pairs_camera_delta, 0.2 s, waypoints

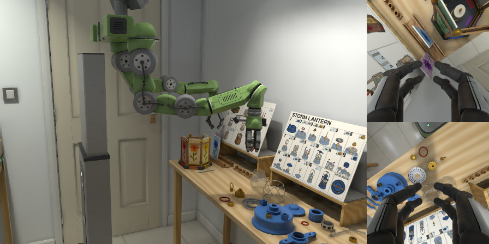R 306 114 1363, -2 97 23, 11 -23 97, 24, tips 19 -20 146, 18 20 146, -18 20 146, -18 -20 146. L 206 27 1960, 9 98 16, -95 4 30, 24, tips 19 20 146, 18 -20 146, -18 -20 146, -18 19 146. Base. Camera 1431, 2 -98 -20

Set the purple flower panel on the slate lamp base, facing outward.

R: position x=+0 y=+0 z=-1 rotation rx=-0.5 ry=+0.0 rz=+0.0 grip=+1 thumb thumb_x=+0 thumb_y=+0 thumb_z=+0 index index_x=+0 index_y=-1 index_z=+0 middle middle_x=+0 middle_y=+1 middle_z=+0 ring ring_x=+0 ring_y=+0 ring_z=+0 | L: position x=+8 y=-2 z=+13 rotation rx=+1.2 ry=-33.2 rz=-8.0 thumb thumb_x=+0 thumb_y=+0 thumb_z=+0 index index_x=+0 index_y=-1 index_z=+0 middle middle_x=+0 middle_y=-1 middle_z=+0 ring ring_x=+0 ring_y=+1 ring_z=-1 | base forward=+0 left=+0 turn_left=+0.0
